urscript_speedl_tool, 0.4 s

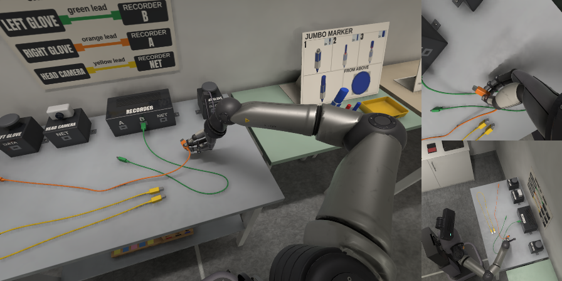R -74 489 394, -89 44 -9, 41 88 23, 5, tips 12 31 104, 20 48 105, 5 49 105, -8 36 47. Base. Head -26 50. Camera 569, 0 76 65, 100 0 0

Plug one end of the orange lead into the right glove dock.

speedl(in_tool([0.144, 0.098, -0.134, 0.44, 0.40, 0.42]), a=5)
rq_move(255)
set_thumb([0.000, 0.000, 0.000])
set_index([0.000, 0.000, 0.000])
set_middle([0.000, 0.000, 0.000])
set_ring([0.000, 0.000, 0.000])
set_base([0.000, 0.000, 0.000])
set_head([0.00, 0.00])
